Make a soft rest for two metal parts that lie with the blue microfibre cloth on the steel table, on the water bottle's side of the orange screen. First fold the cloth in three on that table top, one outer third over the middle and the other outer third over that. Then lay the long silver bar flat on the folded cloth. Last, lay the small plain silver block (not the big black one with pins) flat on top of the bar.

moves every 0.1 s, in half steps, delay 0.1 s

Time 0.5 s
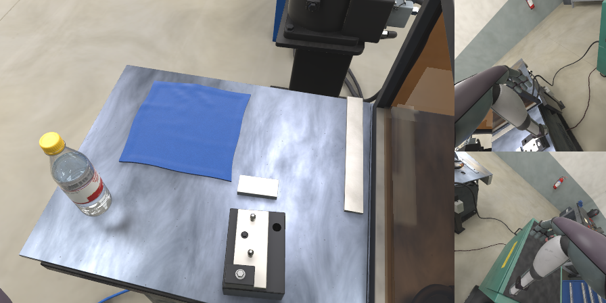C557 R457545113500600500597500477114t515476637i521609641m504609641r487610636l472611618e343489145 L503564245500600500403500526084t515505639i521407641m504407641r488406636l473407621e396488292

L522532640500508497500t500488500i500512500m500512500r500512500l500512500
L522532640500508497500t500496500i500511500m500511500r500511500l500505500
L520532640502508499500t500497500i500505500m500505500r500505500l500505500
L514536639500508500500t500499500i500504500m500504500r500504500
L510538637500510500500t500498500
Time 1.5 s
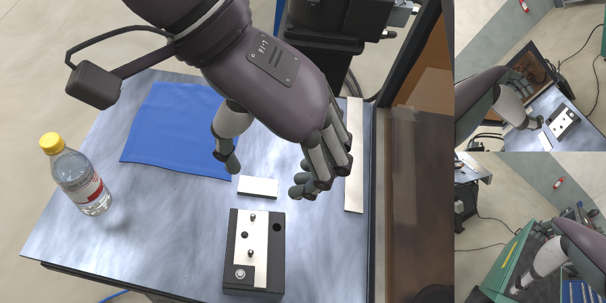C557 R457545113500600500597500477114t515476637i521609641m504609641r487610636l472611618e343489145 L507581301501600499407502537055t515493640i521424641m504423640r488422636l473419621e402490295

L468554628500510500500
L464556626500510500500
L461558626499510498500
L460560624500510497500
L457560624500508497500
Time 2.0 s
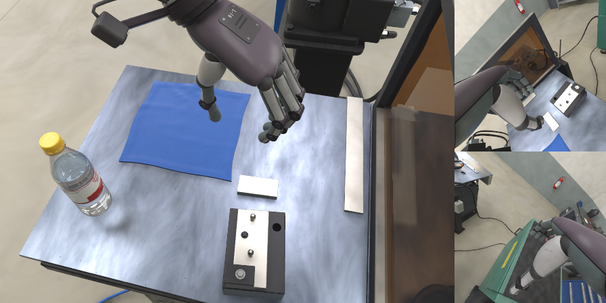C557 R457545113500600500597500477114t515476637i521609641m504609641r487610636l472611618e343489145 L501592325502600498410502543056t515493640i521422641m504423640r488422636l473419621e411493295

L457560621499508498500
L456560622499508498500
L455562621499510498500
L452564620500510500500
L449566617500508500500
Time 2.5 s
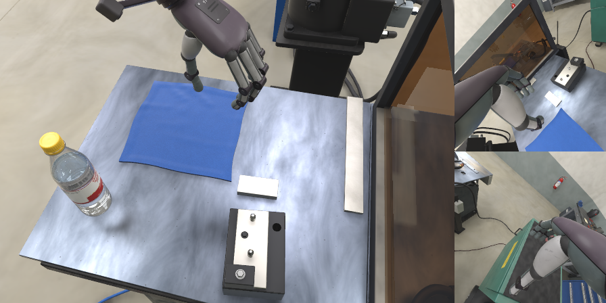C557 R457545113500600500597500477114t515476637i521609641m504609641r487610636l472611618e343489145 L491606352503600498413503549056t515493640i521422641m504423640r488422636l473419621e426505306

L445568613502508499500
L439570608500508497500e532582570
L435572603500508497500
L430574600499508498500
L427576597499508498500
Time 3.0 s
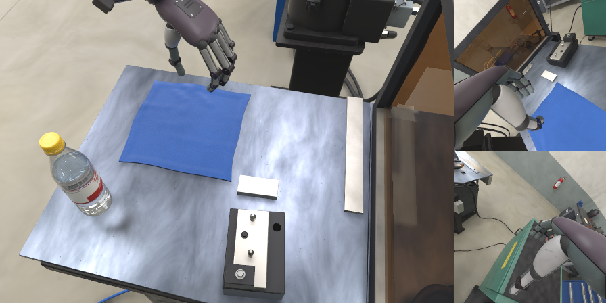C557 R457545113500600500597500477114t515476637i521609641m504609641r487610636l472611618e343489145 L481619373503600497416504554056t515493640i521422641m504423640r488422636l473419621e432518317

L423578592500508500500
L422578591502508499500
L422578588502508499500
L419578588500508497500
L430582576500508497500
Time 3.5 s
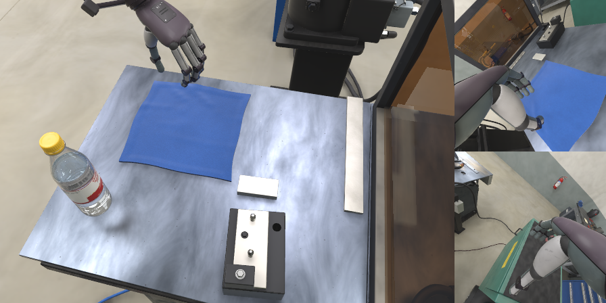C557 R457545114500600500597500477114t515476637i521609641m504609641r487610636l472611618e343489145 L464637394504600497420505559056t515493640i521422641m504423640r488422636l473419621e429543336

L443586560
L465570537502504499500
L481542518
L492516506
R497500497
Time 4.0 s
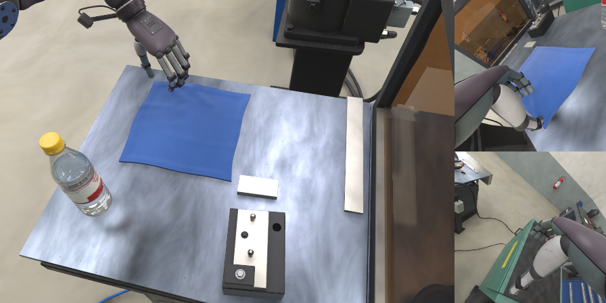C557 R457545114500600500597500477114t515476637i521609641m504609641r487610636l472611618e343489145 L457649402504600497421506562056t515493640i521422641m504423640r488422636l473419621e424559343

hold
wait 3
L499496498
L497494497
hold
hold
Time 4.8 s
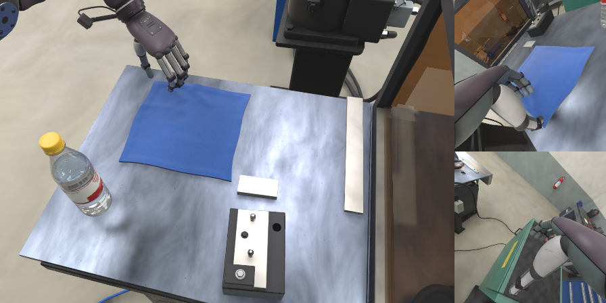C557 R457545113500600500597500477114t515476637i521609641m504609641r487610636l472611618e343489145 L456649402504600497421505562056t515493640i521422641m504423640r488422636l473419621e424559343

hold
L502502499
L507520499
L513540500
L511546501
L506540501
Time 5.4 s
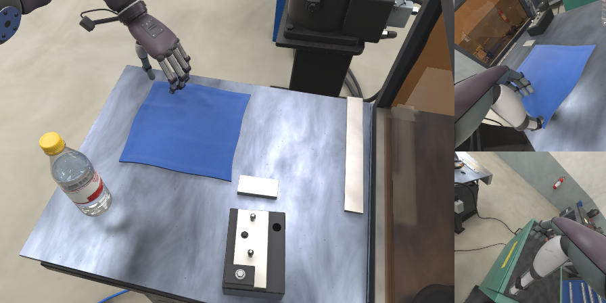C557 R457545113500600500597500477114t515476637i521609641m504609641r487610636l472611618e343489145 L458653402504600497421505562056t515493640i521422641m504423640r488422636l473419621e424564343

L502524499
hold
hold
hold
L499504498t500496500i500505500m500504500r500505500l500505500
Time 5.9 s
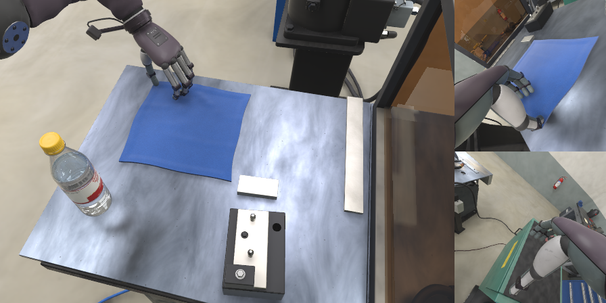C557 R457545113500600500597500477114t515476637i521609641m504609641r487610636l472611618e343489145 L458656402504600498421504562055t515493639i521422641m504423640r488422636l473419621e424566343

L499502498
Li500505500m500504500r500505500l500505500
Li500505500m500504500r500505500l500505500
Lt500497500i500505500m500504500r500505500l500505500
Lt500497500i500505500m500504500r500505500l500505500
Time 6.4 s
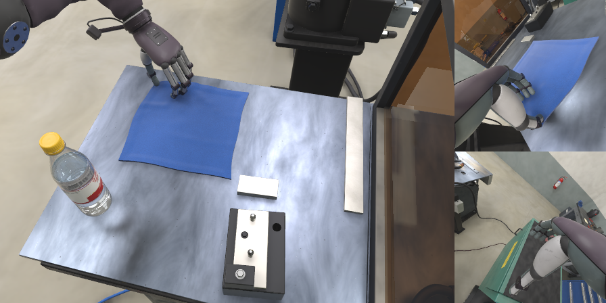C557 R457545113500600500597500477114t515476637i521609641m504609641r487610636l472611618e343489145 L458656403504600498421504562046t515490639i521429641m504428640r488430636l473427621e424566343

Lt500502500i500505500m500504500r500505500l500505500
L499500496i500505500m500504500r500505500l500505500
Li500505500m500504500r500505500l500505500
Li500505500m500504501r500505500l500505500
Lt500502501i500505500m500504501r500505500l500505500
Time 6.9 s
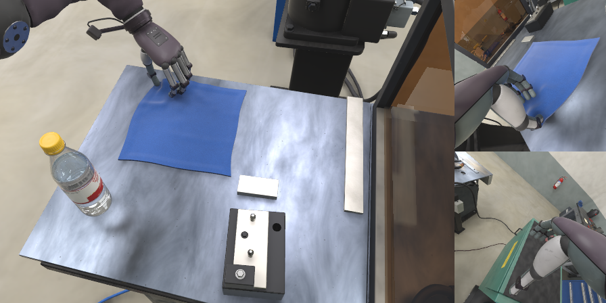C557 R457545113500600500597500477114t515476637i521609641m504609641r487610636l472611618e343489145 L458656402504600497421505562039t515491639i521438641m504435640r488438636l473436621e424565343

Li500505500m500505500r500505500l500505500
Li500506500m500506500r500505500l500505500
Lt500502500i500506500m500506500r500505500l500505500
Li500506500m500505500r500505500l500505500
Li500506500m500506500r500505500l500505500
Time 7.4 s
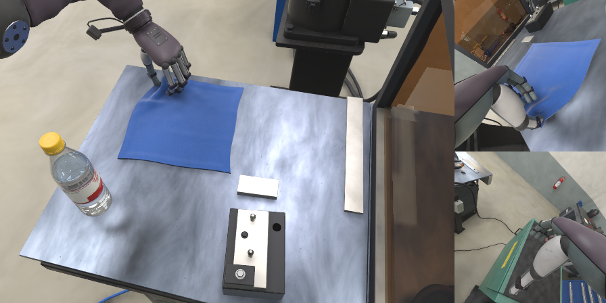C557 R457545113500600500597500477114t515476637i521609641m504609641r487610636l472611618e343489145 L458656402504600497421505562032t515491640i521445641m504443641r488446636l473443621e424565343

Li500506500m500505500r500505500l500505500
Li500506500m500505500r500505500l500505500
Li500506499m500505499r500505500l500505500
Li500506499m500505500r500505500l500505500
Li500505500m500505500r500505500l500505500
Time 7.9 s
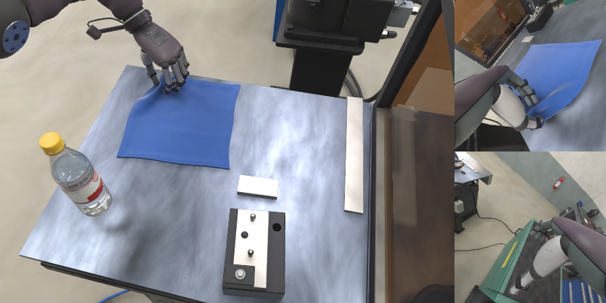C557 R457545113500600500597500477114t515476637i521609641m504609641r487610636l472611618e343489145 L458656402504600497421505562023t515492639i521456641m504452640r487455636l473452621e424565343

Lm500505500
Lt501500500i500501500m499500500
Lt501493500i499503498m500501499
Lt501487499i499506496m500502498
Lt501484498i498508496m500504498
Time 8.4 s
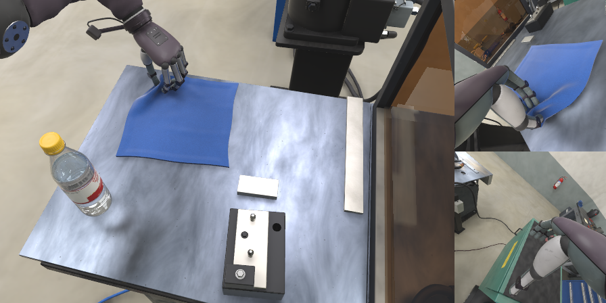C557 R457545113500600500597500477114t515476637i521609641m504609641r487610636l472611618e343489145 L458656403504600497421505562016t515489639i521460640m504456640r487458636l473455621e424565343

Lt501485498m500506499
L500498497t501487498
hold
Lt501487498
L499496498
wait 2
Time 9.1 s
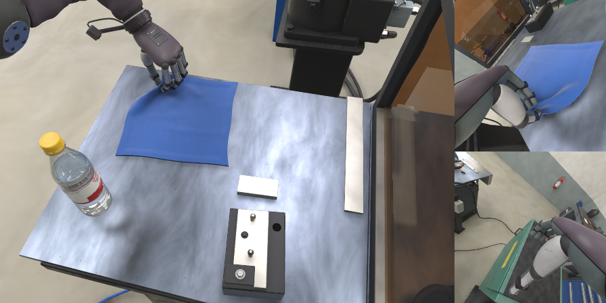C557 R457545113500600500597500477114t515476637i521609641m504609641r487610636l472611618e343489145 L458656402504600497421505562002t515479639i520461639m504461639r487458636l473455621e424566344

hold
L500486497501498502500
L502474493501496504500
L509460482502492506500
L515456472504490507500e533428470
L528460461506486511500e543422461
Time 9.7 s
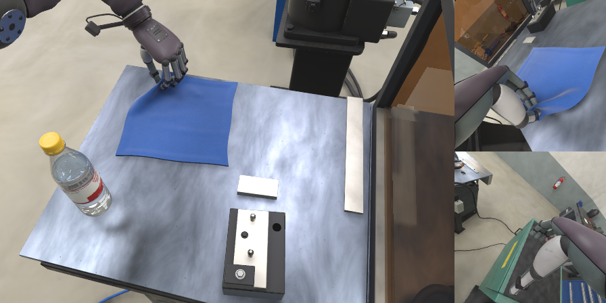C557 R457545113500600500597500477114t515476637i521609641m504609641r487610636l472611618e343489145 L459653401502600498420503559002t515478639i520461639m504461639r487458636l473455621e425561342

L537472457506484513500e545430455
L544484456507482515500e547442453
L551492458507480515500
L555496460507480515500
L557498463507480515500
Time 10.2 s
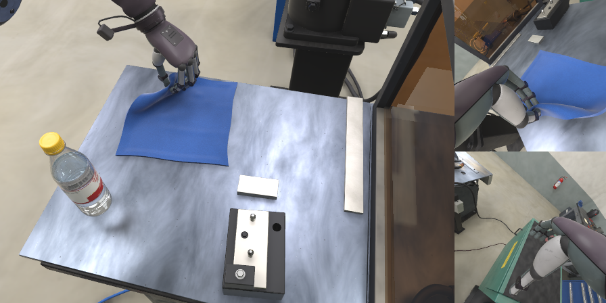C557 R457545113500600500597500477114t515476637i521609641m504609641r487610636l472611618e343489145 L467648393493600502413493549002t515478639i520461639m504461639r487458636l473455621e434547334

L560498469508480516500
L563498476510478518500
L565494485510478518500
L567494494510476518500
L561494511508478516500
